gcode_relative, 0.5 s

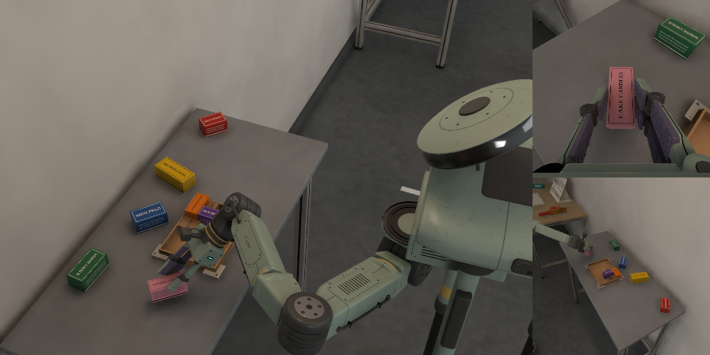R 753 147 81, 58 46 -67, 62 -79 0, 36. Camera 203 1093 1404, 23 -70 -68, -95 -31 0

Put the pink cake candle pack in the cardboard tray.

G91 G1 X-2.1 Y-12.7 Z23.2 A0.0 B0.0 C-2.0 S27.3
